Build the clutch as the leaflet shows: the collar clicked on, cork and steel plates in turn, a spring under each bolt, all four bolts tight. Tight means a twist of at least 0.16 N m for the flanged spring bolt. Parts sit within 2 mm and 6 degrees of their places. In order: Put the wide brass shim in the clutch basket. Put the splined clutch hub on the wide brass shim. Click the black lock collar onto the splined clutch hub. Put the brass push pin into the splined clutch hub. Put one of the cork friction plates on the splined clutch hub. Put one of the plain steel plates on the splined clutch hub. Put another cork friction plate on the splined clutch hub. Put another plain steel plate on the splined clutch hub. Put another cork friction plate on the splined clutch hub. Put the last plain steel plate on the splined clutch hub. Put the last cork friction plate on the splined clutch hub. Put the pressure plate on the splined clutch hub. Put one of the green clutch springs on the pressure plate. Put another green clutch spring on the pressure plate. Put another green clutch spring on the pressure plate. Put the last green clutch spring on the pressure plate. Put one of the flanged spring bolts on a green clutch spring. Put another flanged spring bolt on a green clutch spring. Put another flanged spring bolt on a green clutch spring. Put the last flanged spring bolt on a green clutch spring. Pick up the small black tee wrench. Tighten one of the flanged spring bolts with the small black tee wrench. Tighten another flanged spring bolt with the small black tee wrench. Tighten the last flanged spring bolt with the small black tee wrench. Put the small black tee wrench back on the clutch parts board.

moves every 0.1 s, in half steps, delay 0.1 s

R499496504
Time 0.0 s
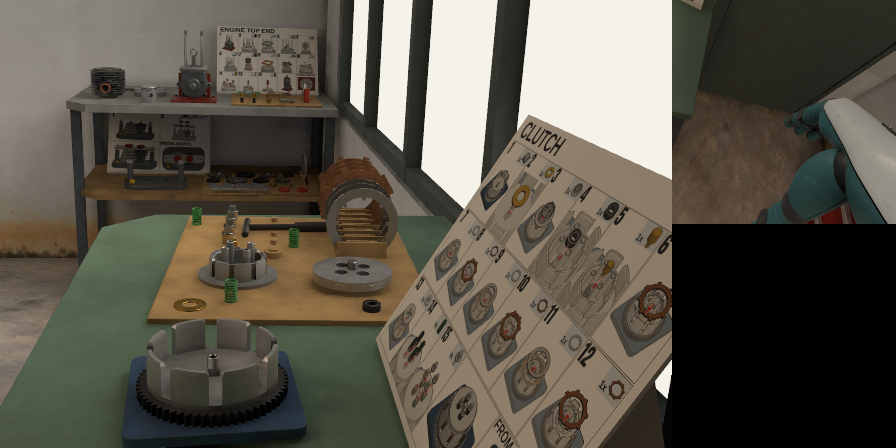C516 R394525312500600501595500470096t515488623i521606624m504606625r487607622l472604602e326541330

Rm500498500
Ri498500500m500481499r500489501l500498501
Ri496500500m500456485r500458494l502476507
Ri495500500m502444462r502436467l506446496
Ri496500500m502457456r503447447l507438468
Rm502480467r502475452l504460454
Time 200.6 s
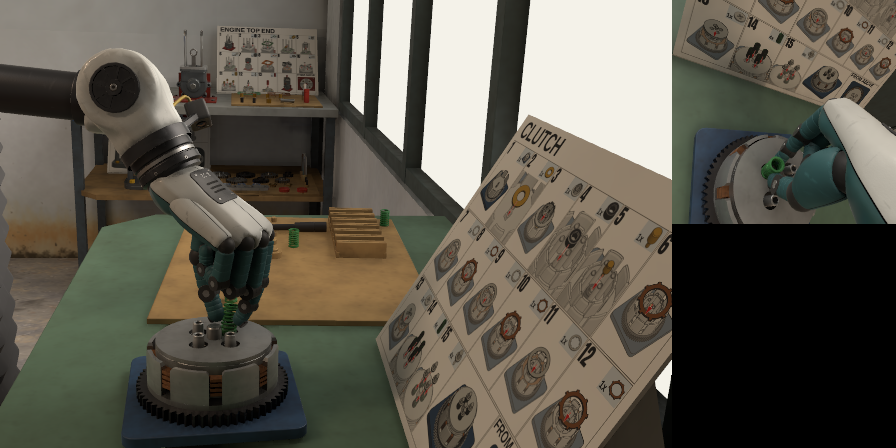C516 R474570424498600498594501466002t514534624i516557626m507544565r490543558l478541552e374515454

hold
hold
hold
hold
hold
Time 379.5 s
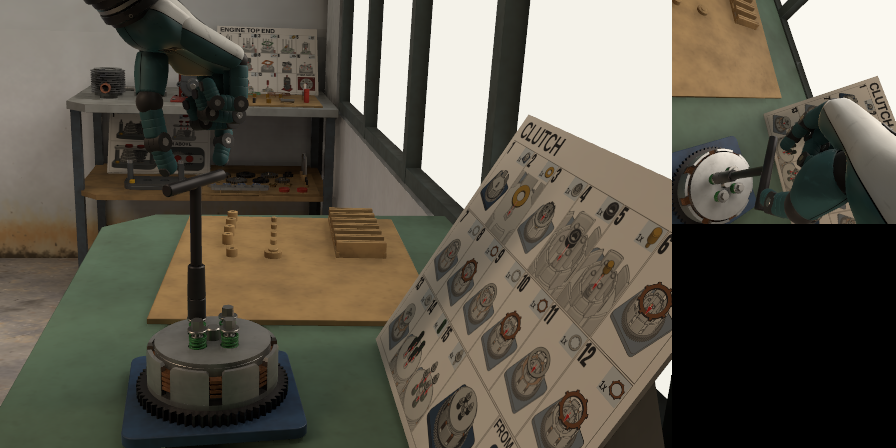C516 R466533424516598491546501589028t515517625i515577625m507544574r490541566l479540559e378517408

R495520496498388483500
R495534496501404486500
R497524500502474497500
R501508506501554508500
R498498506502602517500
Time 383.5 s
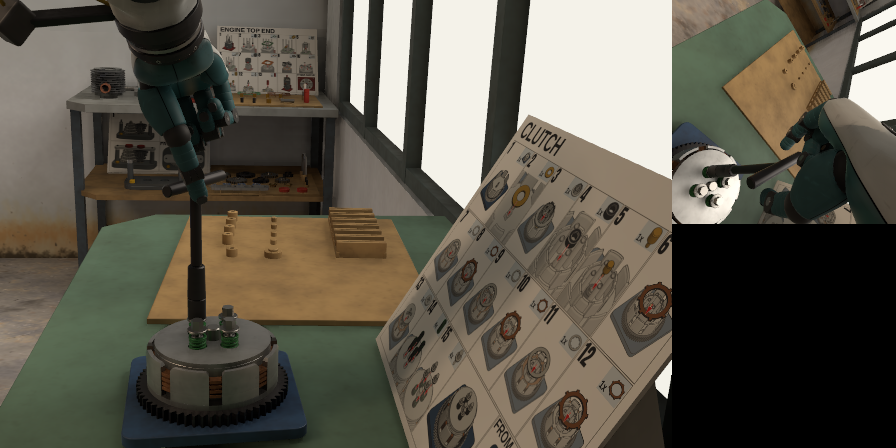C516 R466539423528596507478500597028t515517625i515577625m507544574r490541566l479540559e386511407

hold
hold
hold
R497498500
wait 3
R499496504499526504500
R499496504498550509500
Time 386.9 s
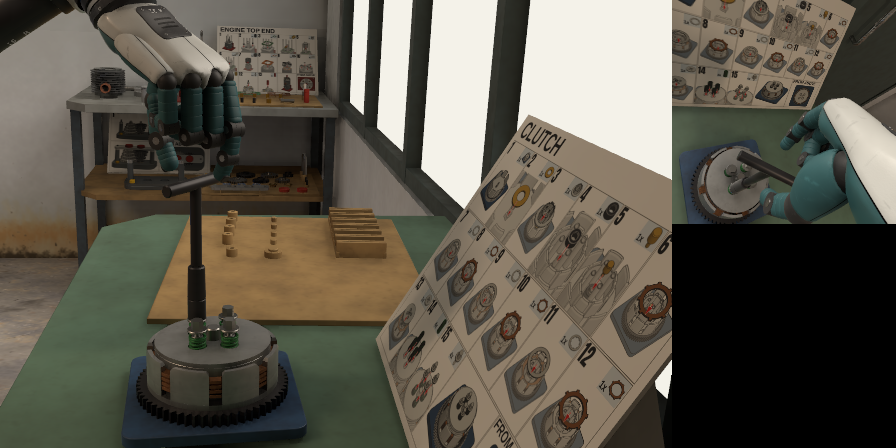C516 R467534423501600503595500469029t515517624i515577625m507544574r490541566l479540559e374526430

R495492506480376499500
R493496505482374496500
R495496503485374493500
R493498502489376488500
R494498501491378485500
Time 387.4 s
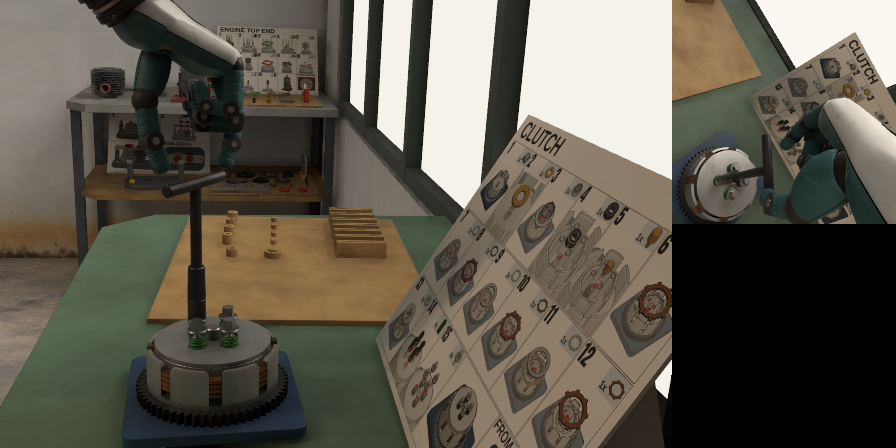C516 R466534423509599489571501570029t515517624i515577625m507544574r490541566l479540559e377519410

R494504498495382483500
R494520498500388484500
R494532498500408487500
R497524500501482498500
R501508506500560510500
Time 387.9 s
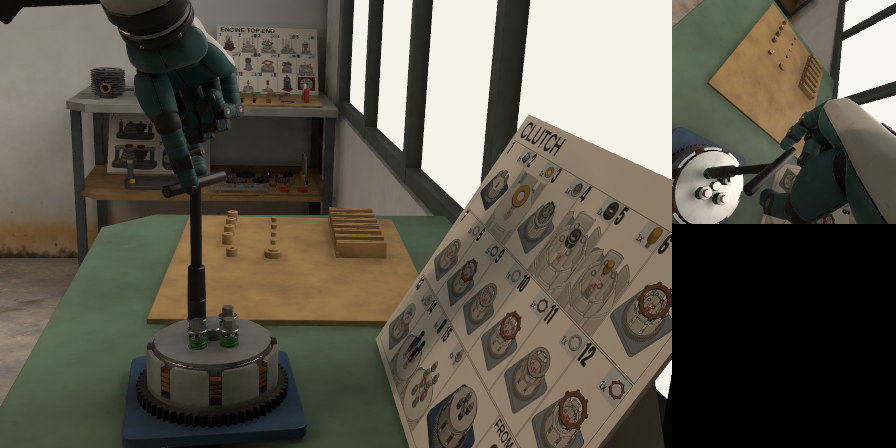C516 R466538423527596503488501599029t515517624i515577625m507544574r490541566l479540559e383512407

R499498504502604517500
R499494507506618515500
R502496504510620513500
R503496502513624513500
R504496501515626510500t501501501
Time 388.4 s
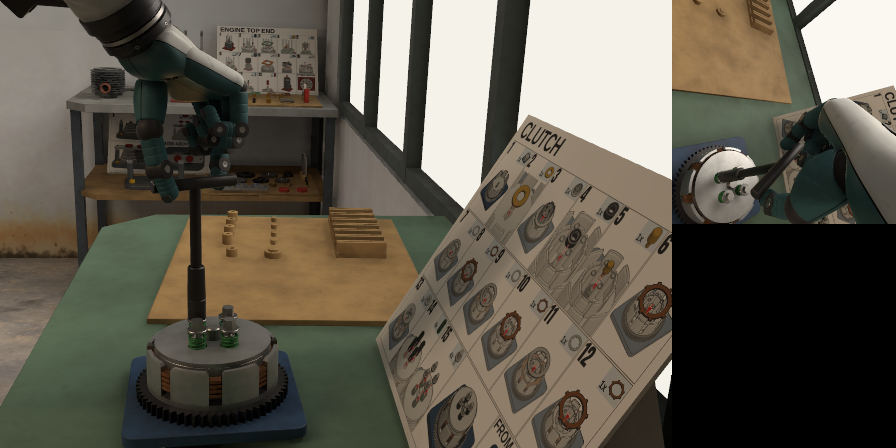C516 R466539423508599491573500569029t515516624i515577625m507544574r490541566l479540559e373523413

R502496501516624505500
R500498500519626502500
R497496498518626499500
R496496499517626495500t500501500
R494498501515626491500
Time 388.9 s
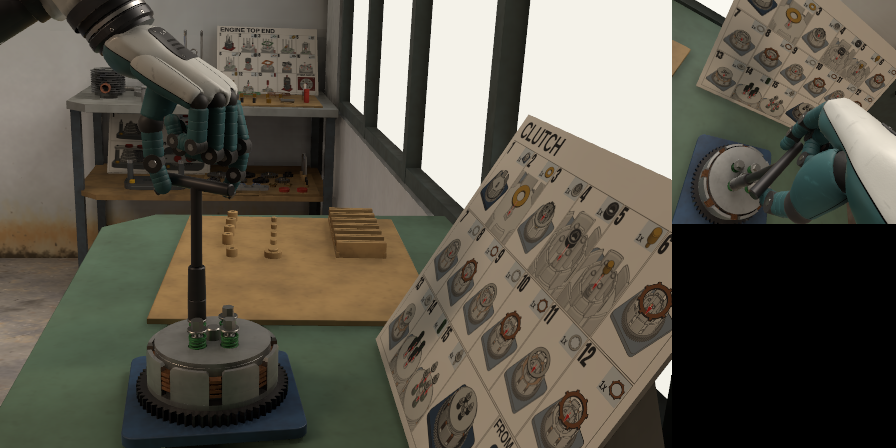C516 R466539423502600505594500466028t515517625i515577625m507544574r490541566l479540559e372528434

R495498503513626487500
R495498503510626485500
R493496505505624484500
R493496505501622483500
R496492505499564492500t500500499
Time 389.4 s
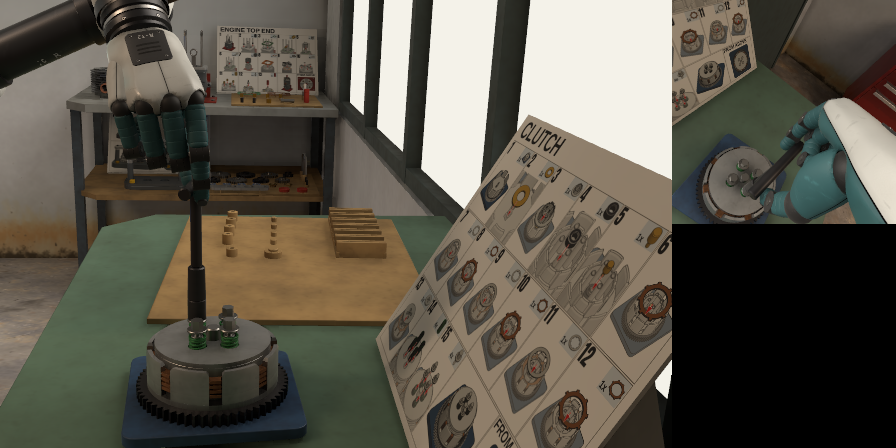C516 R466539423522598503512500401028t515517625i515577625m507544574r490541566l479540559e379522451

R499488502499474504500
R500484497498410516500
R498480496493388518500
R501478498490382515500
R503480502487376513500
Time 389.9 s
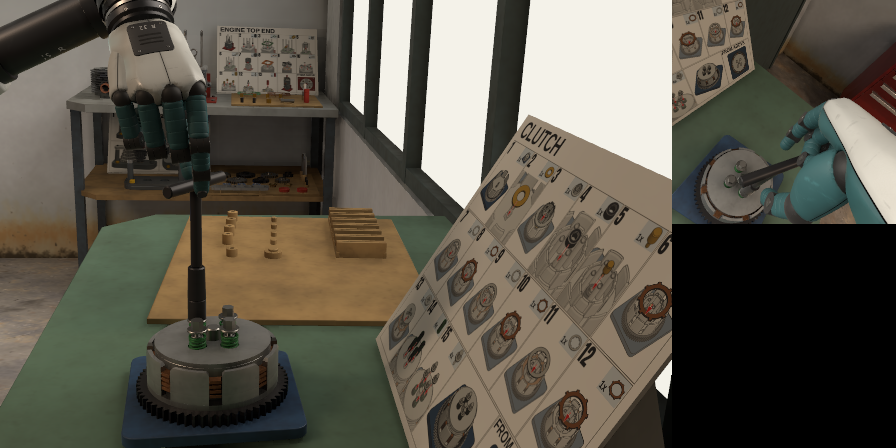C516 R466537423513599507551500414028t515517624i515577625m507544574r490541566l479540559e375526443

R503482505484374513500
R502484507483376509500
R499488507482374503500
R496494505483374499500
R495496503482376496500
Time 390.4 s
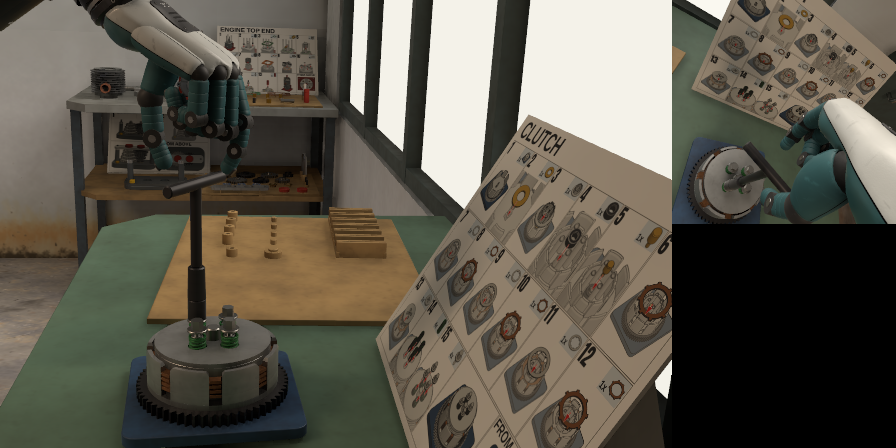C516 R467534423500600497600500508028t515517624i515577625m507544574r490541566l479540559e374525422

R495496503483376492500
R493496505486378489500
R493498502491380485500
R493502499494382485500
R494518495498388486500
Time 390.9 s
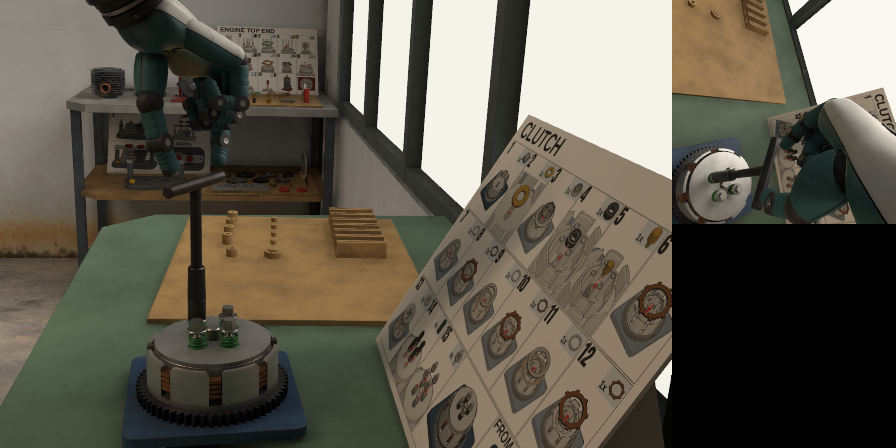C516 R466534424518598492539501592028t515517624i515577625m507544574r490541566l479540559e380516407

R495532496501398486500
R497528500502464494500
R501510506499548507500
R498500506500602516500
R499494507505616517500
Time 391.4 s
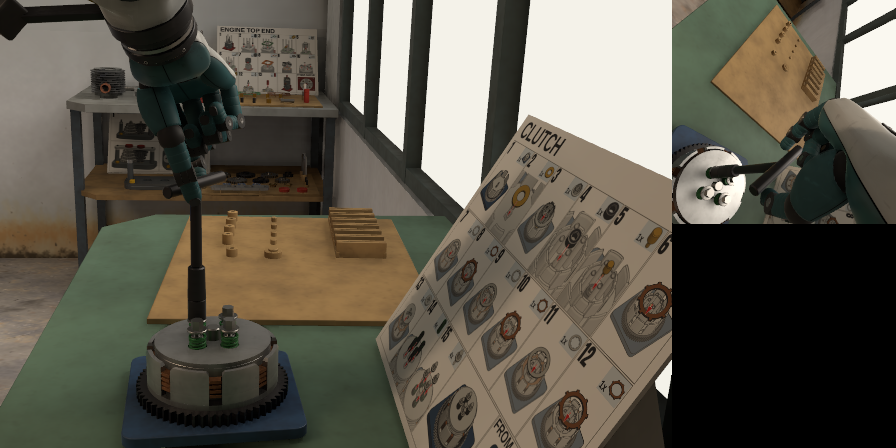C516 R466539423522597496514501599028t515517624i515577625m507544574r490541566l479540559e379516407

R502496504509620515500
R505496504513622513500
R504496501515626510500t501500501
R501496498517624508500
R498496499518626504500
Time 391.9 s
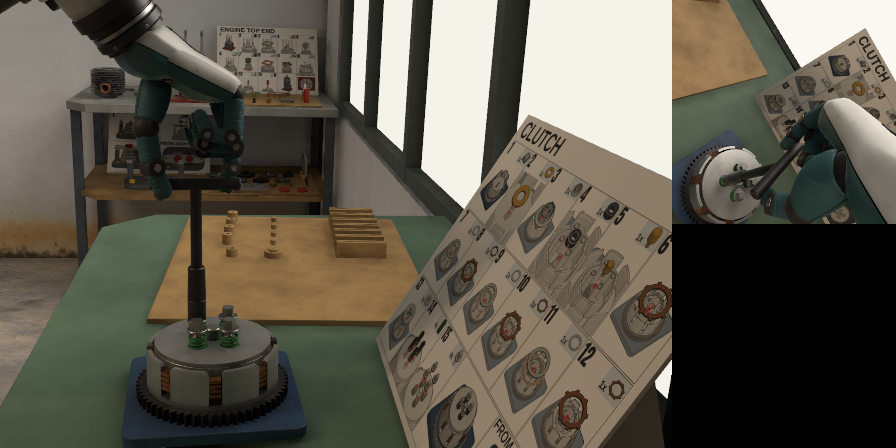C516 R466539423502600495594500535029t515517624i515577625m507544574r490541566l479540559e372526420

R498496499518626499500
R496498499517626495500
R496498499515626491500
R494498501512626489500
R495496503510626485500
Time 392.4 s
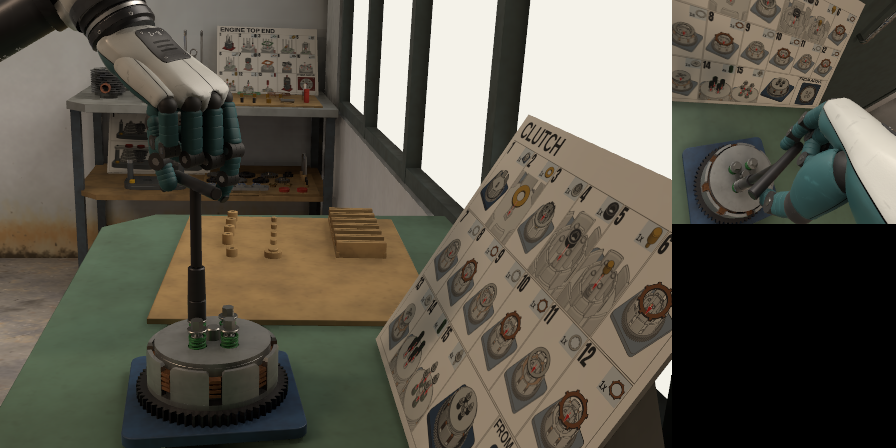C516 R466539423508599509573500432028t515517625i515577625m507544574r490541566l479540559e373527442

R495496503506598487500
R496496505501552493500
R496496502
hold
R497496500500500500500t501501499
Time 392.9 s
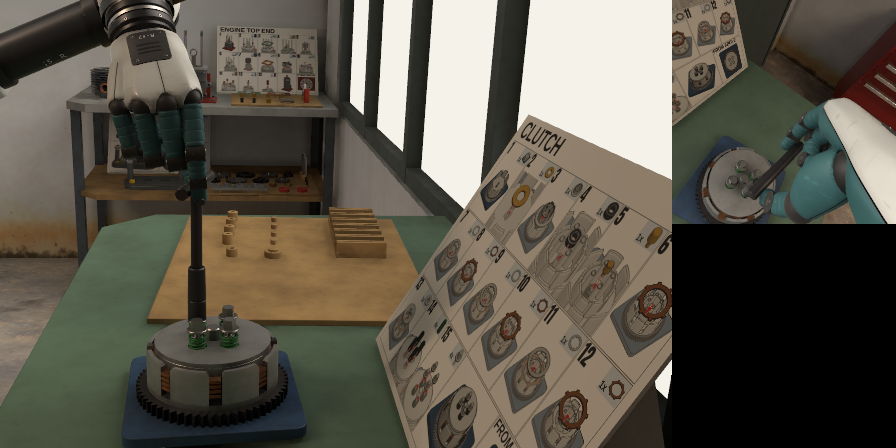C516 R466539423519598504526499403028t515517625i515577625m507544574r490541566l479540559e377524448

hold
R498496503500508500500t500501499
R496498505501548493500
R495498506501584486500
R497496508499570489500
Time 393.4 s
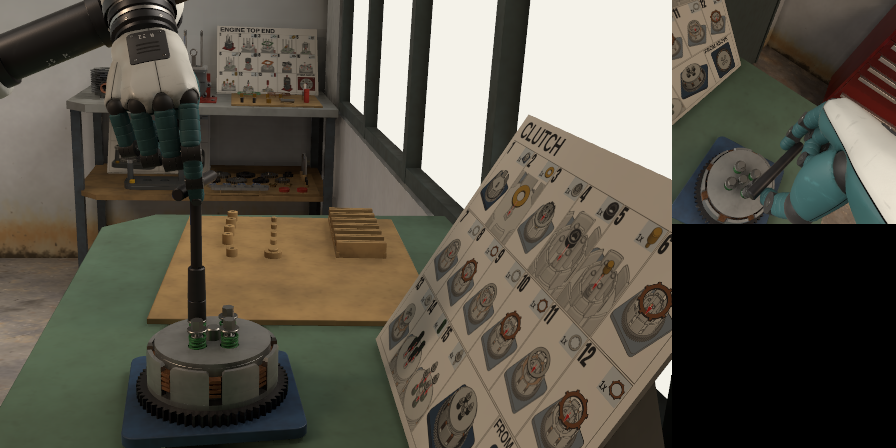C516 R466539423523597501504500400028t515517624i515577625m507544574r490541566l479540559e380521451

R498496503498532496500
R497496500i499500501
Rt500500501
hold
Ri500499500
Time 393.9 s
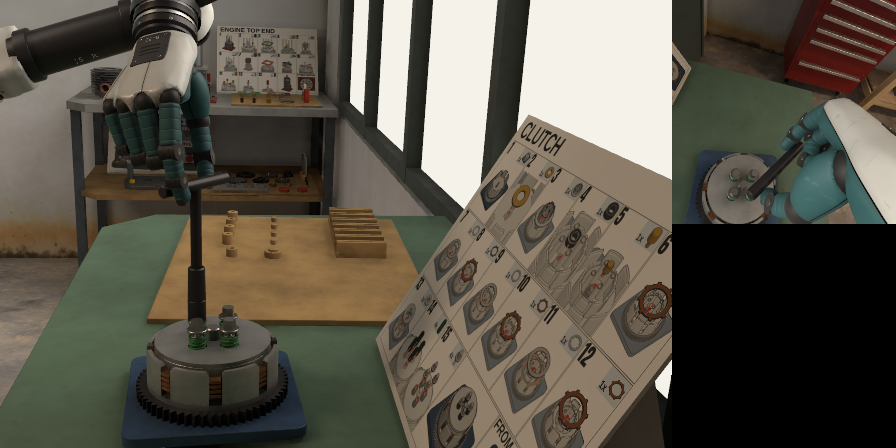C516 R466539423526597494481499402028t515517624i515577626m507544574r490541566l479540559e382519452

R498496503500496500500i501499499
R499494502500478503500
R500492500501454506500
R500490500501440508500
R500490500501434508500
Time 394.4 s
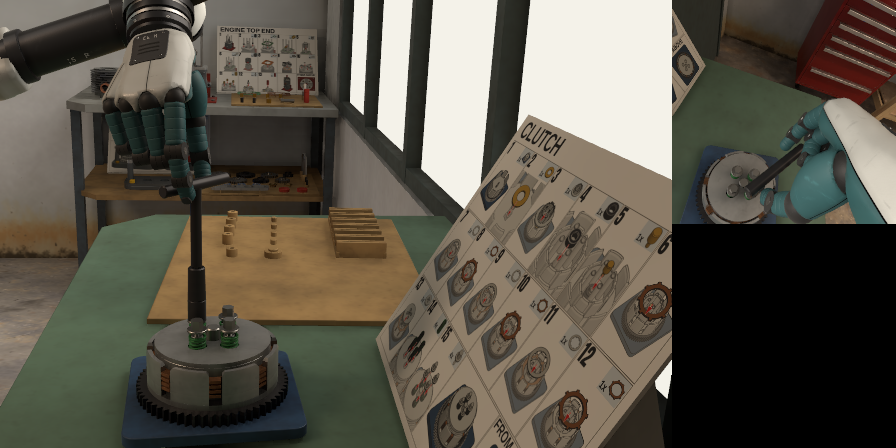C516 R466539423523597500503499400027t515518625i515576625m507544574r490541566l479540559e379522450

R501486498498418512500
R503482500493396515500
R502480501489384514500
R500480503486378512500
R500482503483376509500
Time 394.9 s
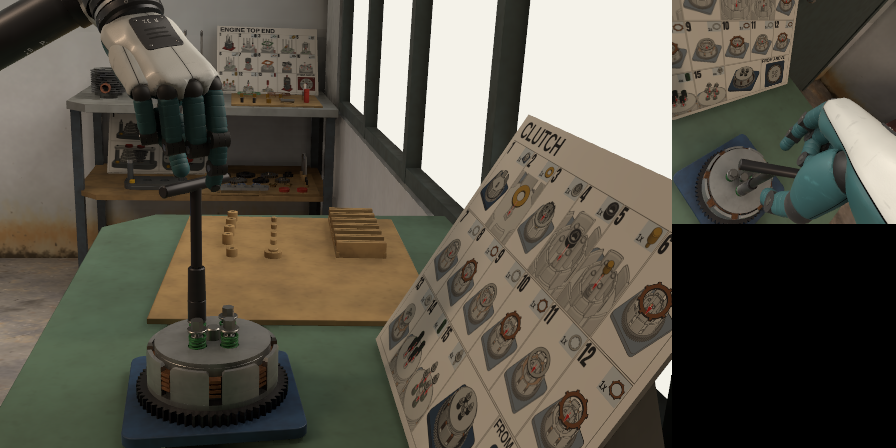C516 R466536423506599508577501436027t515518625i515576625m507544574r490541566l479540559e374526437

R499486504481374505500
R498492506480374499500
R496494505482376496500
R495496503483376492500
R495496503486376489500
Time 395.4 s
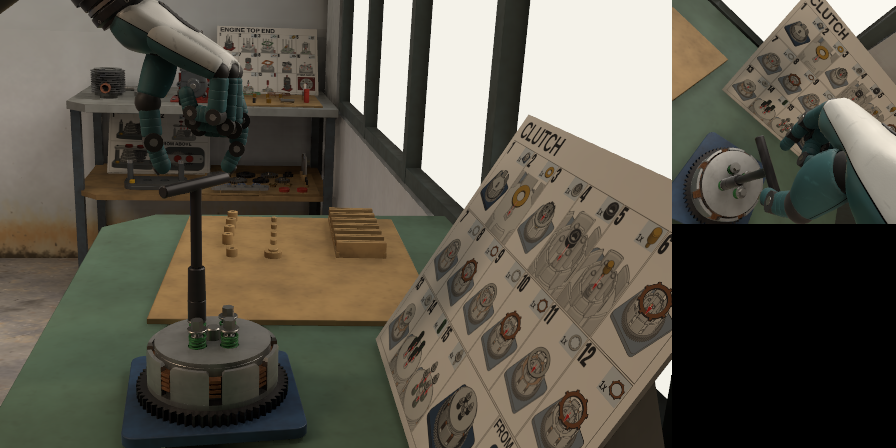C516 R466534423503600493591500541027t515518625i515576625m507544574r490541566l479540559e375523415

R493498502488378486500
R493498499491382485500
R494510498495386483500
R495526496498390483500
R496532499502426488500
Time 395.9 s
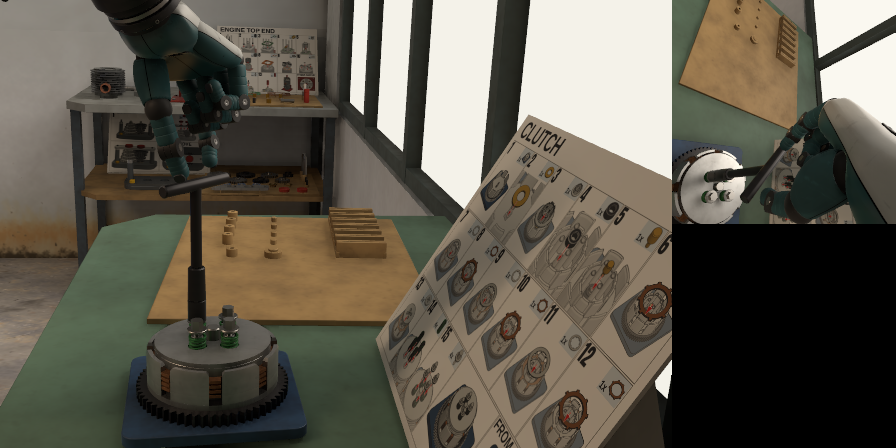C516 R466536423524597498510500599027t515518625i515576625m507544574r490541566l479540559e382513406

R498518503502506501500
R499504507500578513500
R498496506503610518500
R501494506508618516500
R503496502510622516500
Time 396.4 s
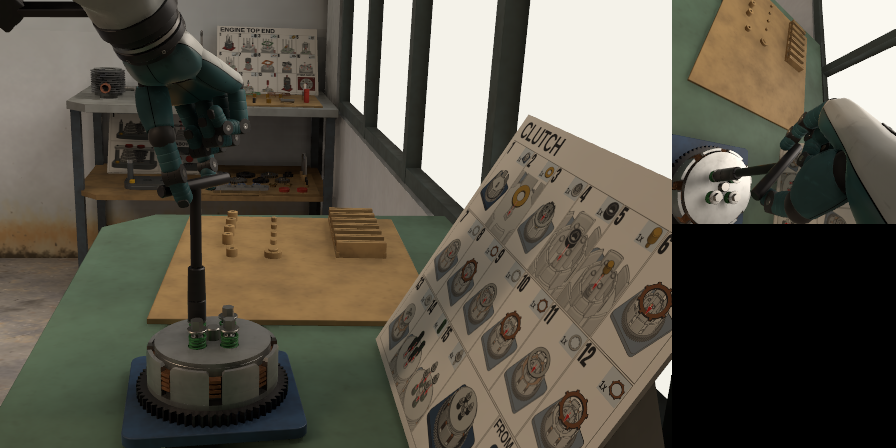C516 R466539423516598493543499591027t515517625i516576625m507544574r490541566l479540559e376519408

R503498502514626514500t501499499
R503496500517626511500
R501496498518626507500
R498496499517626501500
R497496500517626498500
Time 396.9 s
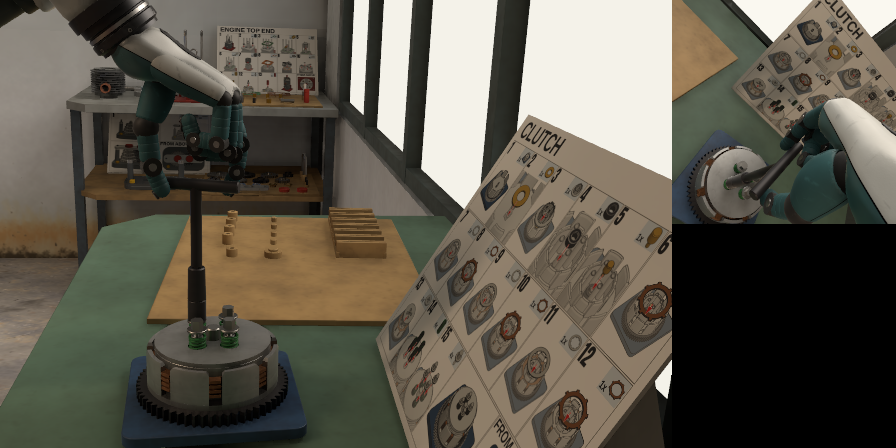C516 R467540423500600501600500503029t515516624i516576625m507544574r490541566l479540559e371527427

R496496499517626495500
R494496501515628491500
R493498502513626487500t501501501
R493498505510626485500
R493498505505624484500i499500500
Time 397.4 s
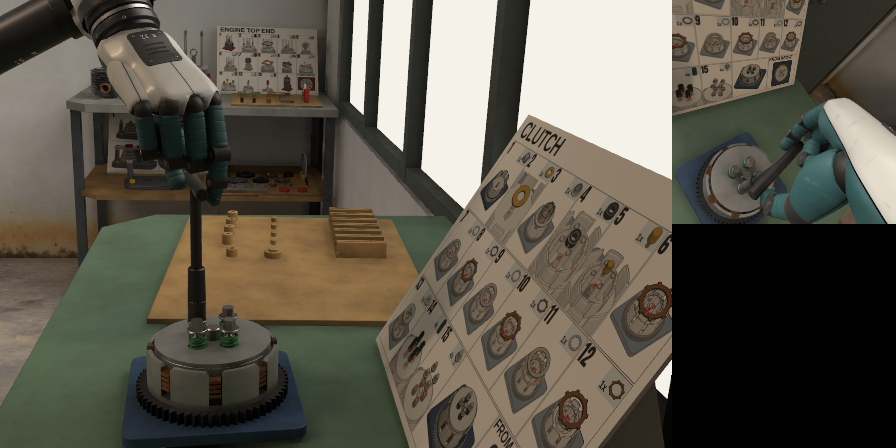C516 R466540423515598509548501412029t515516624i516576625m507544574r490541566l479540559e375525446

R495496506500612484500t500501500
R498490503498536496500
R500484500498450509500
R498482496496398515500
R500480497492384517500
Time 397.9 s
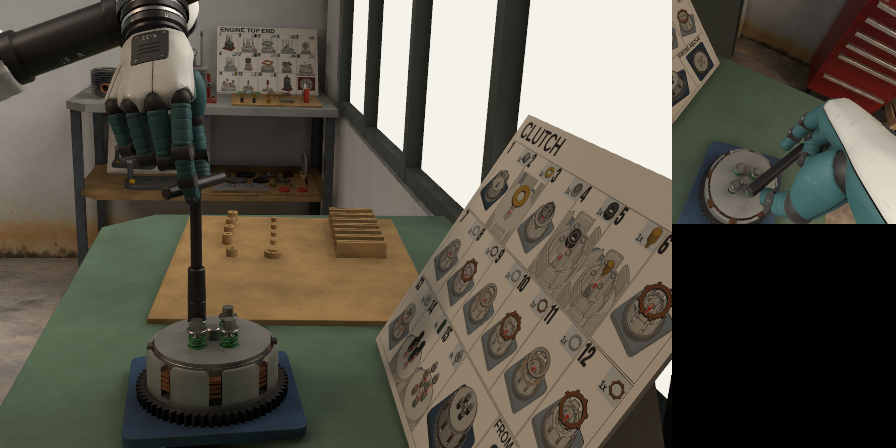C516 R466538424520598505520501402027t515518624i515576625m507544574r490541566l479540559e377524448

R502480501489380514500
R503480502487378513500
R502482504483374509500
R501486506481374505500
R498490506480376502500
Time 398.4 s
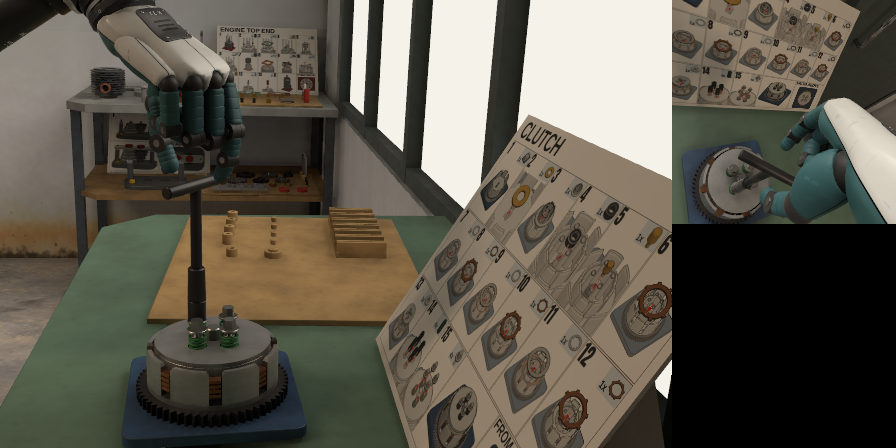C516 R466535423502600504596500471027t515518624i515576625m507544574r490541566l479540559e374526429

R498492506481376498500
R496494505482374493500
R495496503485376490500
R493498502487376487500
R493498499491380485500
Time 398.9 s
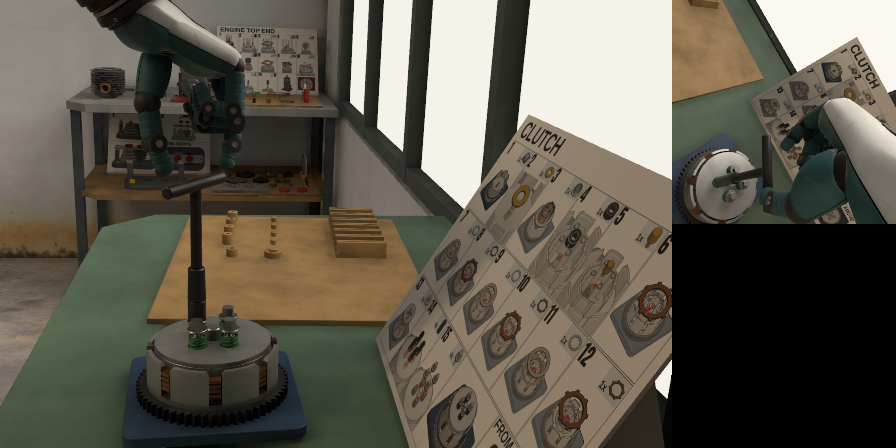C516 R466534424510599490569500572027t515518624i515576625m507544574r490541566l479540559e377519410

R493506499495384483500
R494522498498390483500
R497532498501414486500
R499522502501488498500
R499508504501566511500
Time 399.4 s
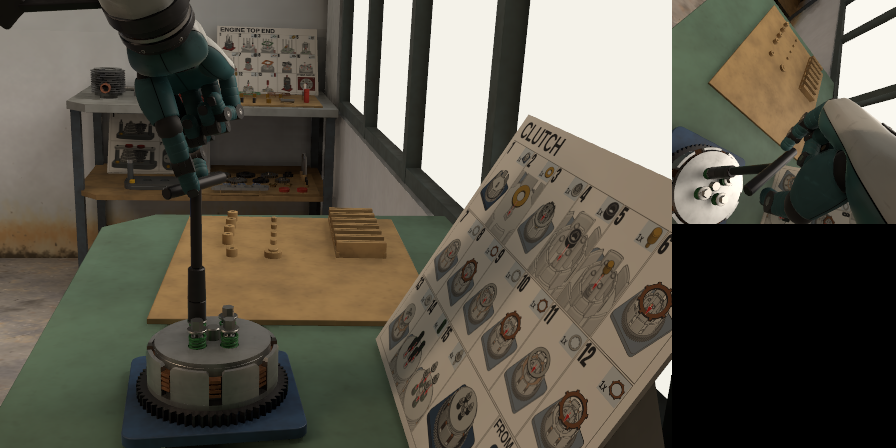C516 R466539423527596504488499599027t515518624i515576625m507544574r490541566l479540559e383512407

R498498506503608518500
R501494506506618518500
R502494504510620516500t500499500
R505496504513624513500
R503498502515626510500
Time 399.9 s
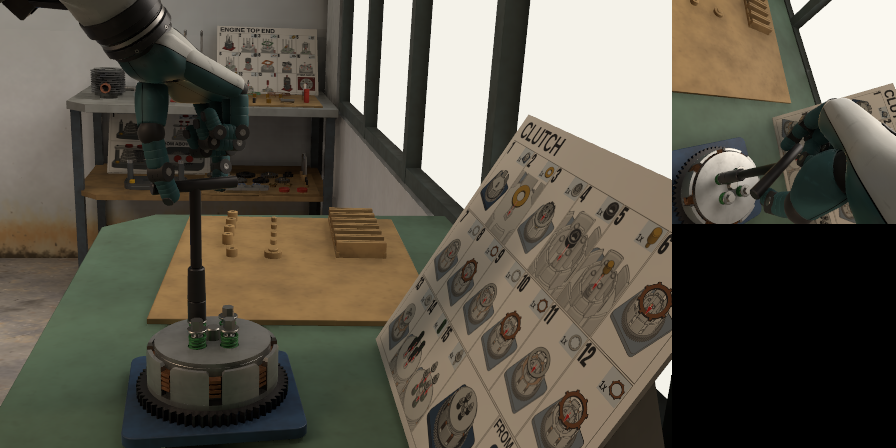C516 R466540423508599492574499567028t515517624i515576625m507544574r490541566l479540559e373523414

R502496501518624507500
R498496499518626504500
R497496498518626499500
R496496499517626495500
R496496499515626491500
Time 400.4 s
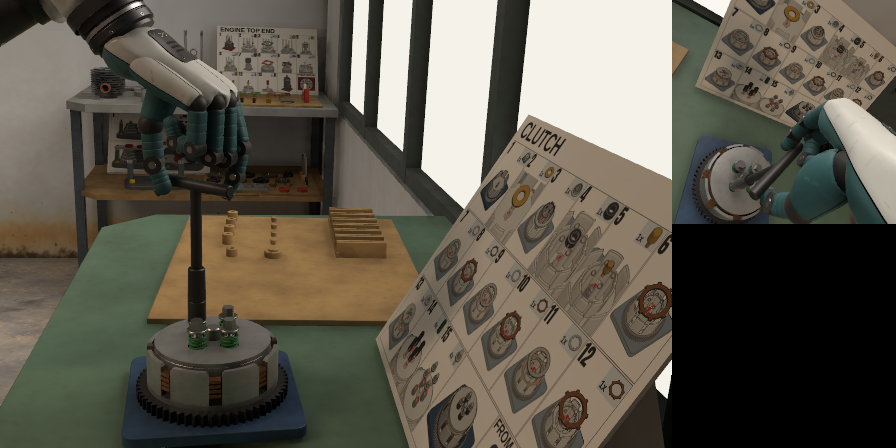C516 R466540423502600506593500464029t515517624i515576625m507544574r490541566l479540559e372528435

R494496501512626489500
R493498502510624485500t501501500
R493498505505624484500
R494496508502620484500
R496492505499556492500i501500501
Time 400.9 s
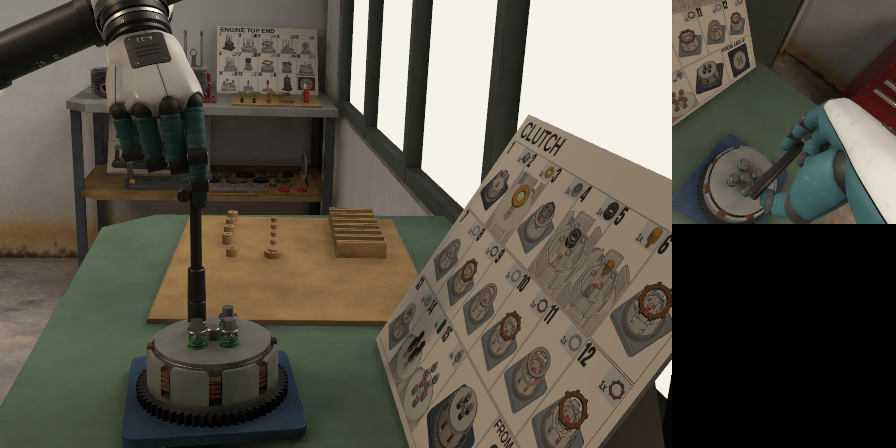C516 R466540423522597503511501401028t515517624i515576625m507544574r490541566l479540559e379522451

R500486500498466506500
R498482496498404516500
R500478497495386516500
R502480501490382515500t499500500i499500499
R503480502484378513500
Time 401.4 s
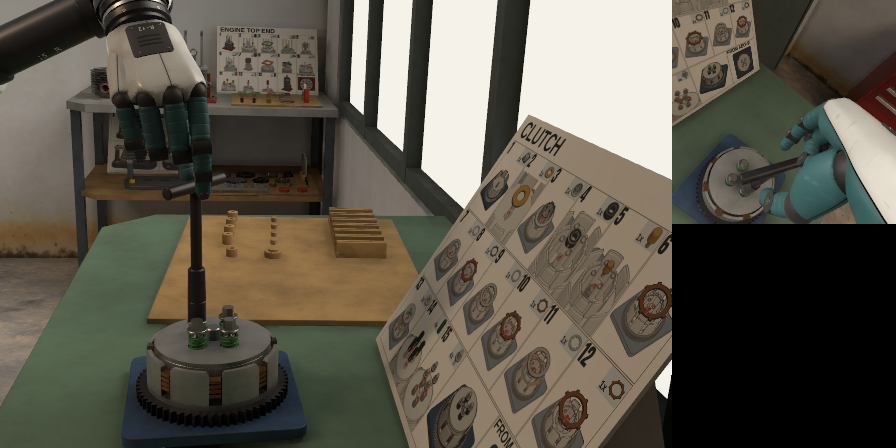C516 R466537423513599509554501416028t516517624i516576626m507544574r490541566l479540559e375526442

R502482504483376509500
R501486506482374506500
R498490506482376503500
R498492506481374498500
R496494505482376493500
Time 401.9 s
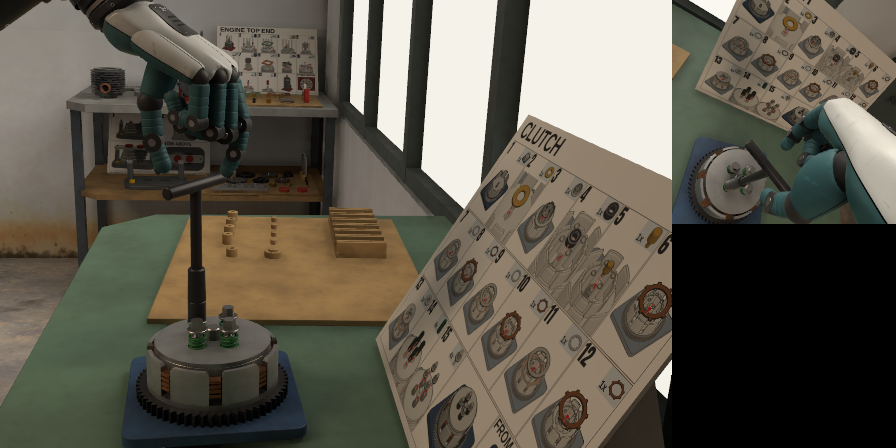C516 R466534423500600497599500511028t515517624i515576625m507544574r490541566l479540559e374525421

R495496503485376490500
R493498502487376487500
R494498501491380485500
R496496499494398485500
R497496500497442490500
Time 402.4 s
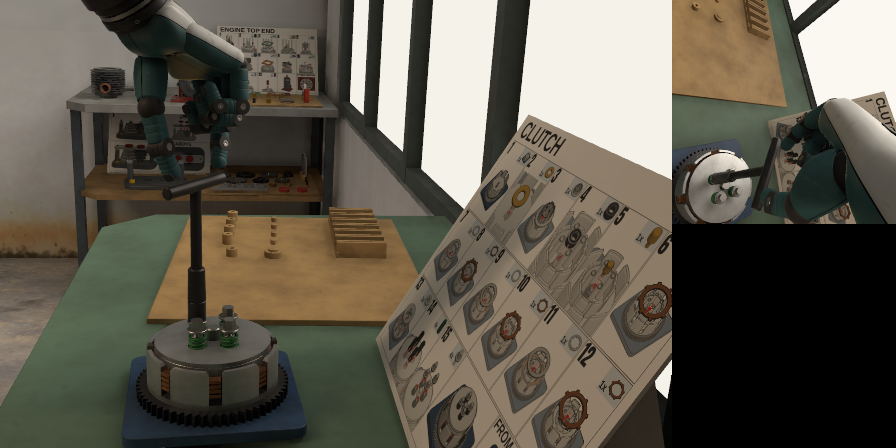C516 R466534424518598493537500593028t515517624i515576625m507544574r490541566l479540559e379516406

R496496502
R496496502502498501500
hold
hold
R497516500499460494500
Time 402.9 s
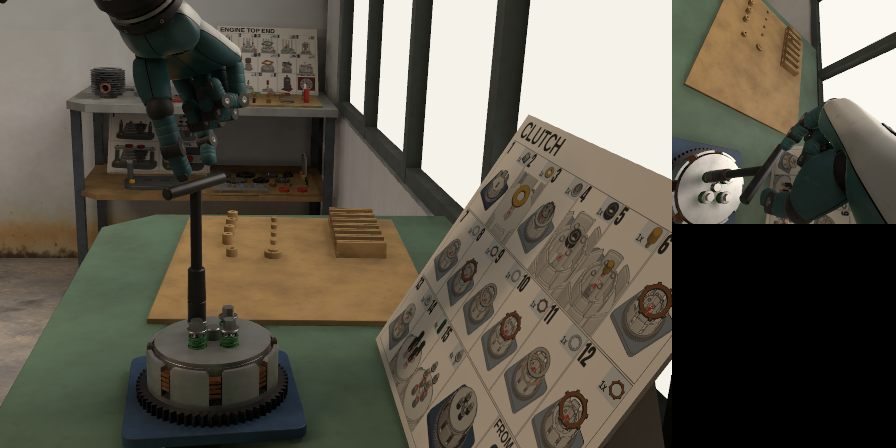C516 R466534424521598496522499598028t515517624i515576625m507544574r490541566l479540559e380515406

R497534498497418488500
R496530499500424487500
R498512503501462493500
hold
hold
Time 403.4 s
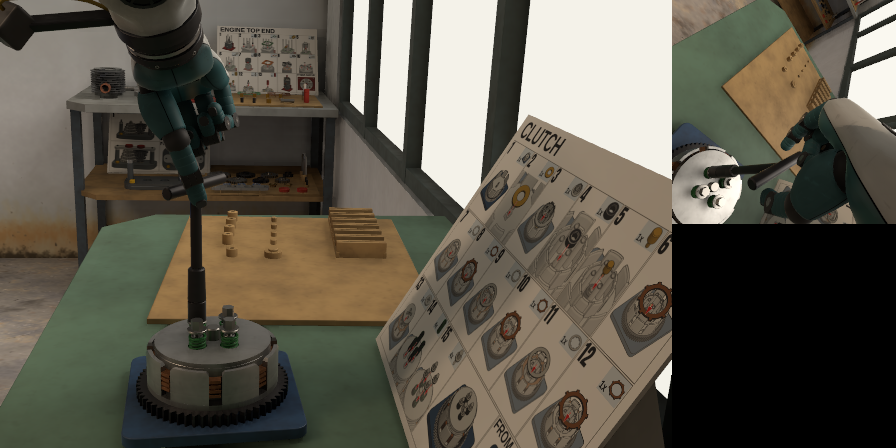C516 R466540424528596507478499598028t515517624i515576625m507544574r490541566l479540559e385511408

R496496499500500500500
hold
hold
R499496502500502500500
R498496503499510502500
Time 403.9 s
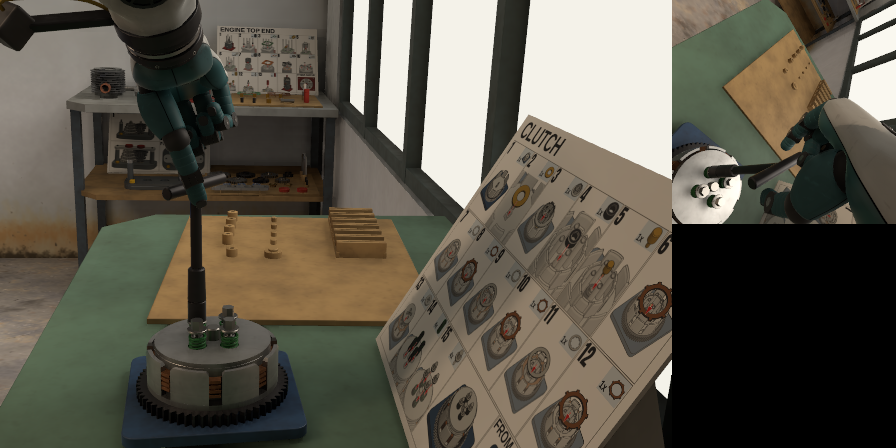C516 R466540423528596507478499598028t515517624i515576625m507544574r490541566l479540559e385511407

R498496503498536506500
R499494504498564512500
R499494504500582513500
R501494506503584512500
R501496506503576510500
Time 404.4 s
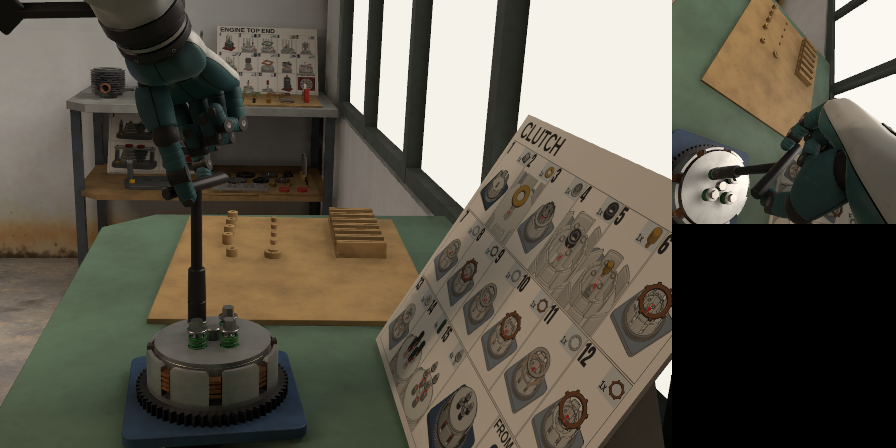C516 R466539423520598495524500597028t514517624i515577625m507544574r490541566l479540559e378517407

R502496504504566508500t501500500
R502496504505560507500
R500496503505554507500i500500501
R499496502502536504500t503501500
Rt504501500
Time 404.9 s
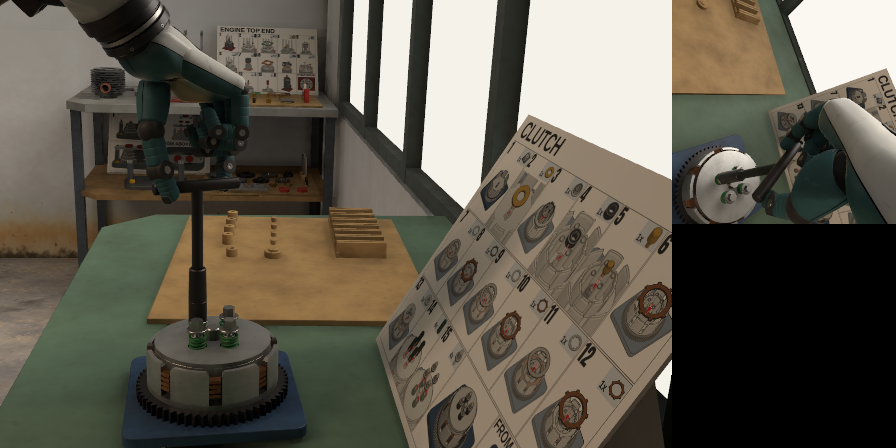C516 R466539424509599491571500570029t512516624i516577626m507544574r490541566l479540559e374522412

Rt505501500
Rt506501500i499499499
hold
R498496503500502500500t507502500i499498499
R498496503500504500500
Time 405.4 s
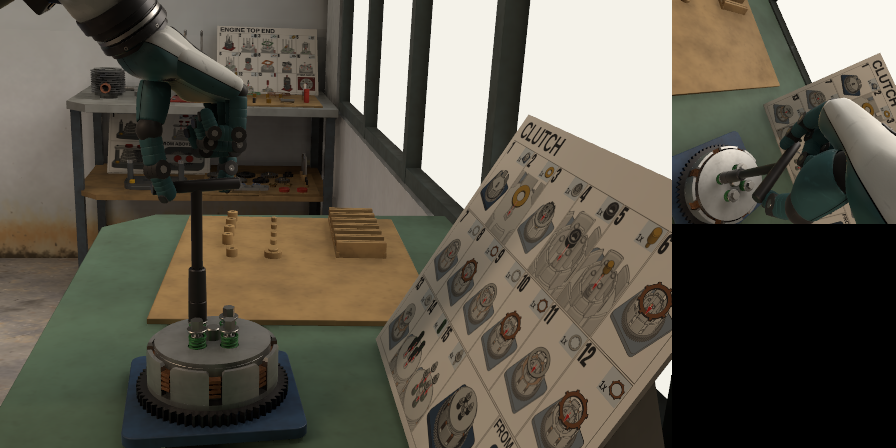C516 R466539423508599491573501568029t513516624i516577625m507544574r490541566l479540559e374522412

R498496503502512501500i498498500
R498496503504524501500t506502500
R496496502504526501500t507502500
Rt507503500
hold
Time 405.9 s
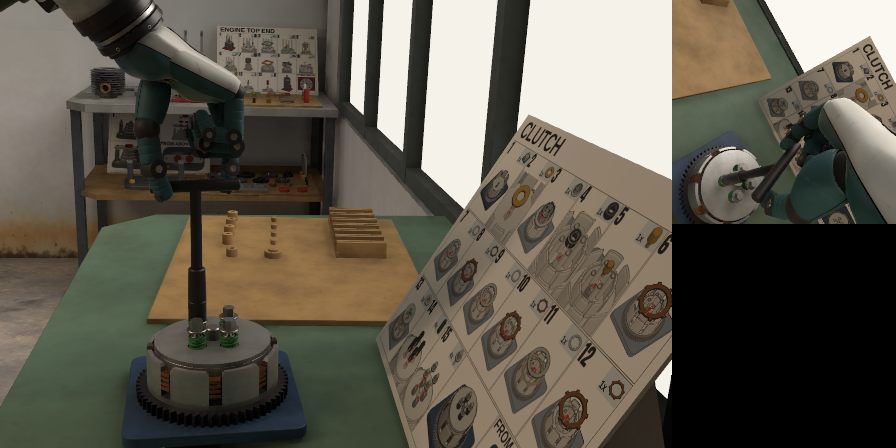C516 R466539423506600492581500558029t514516624i515577626m507544574r490541566l479540559e373523414

R499496502t507503500
hold
R499496502498498499500t507497500i498504499
R499494502495474496500t508482500i498519499
R499494502495450496500t509472499i498528498
R500494500502456504500t506470496i500528496
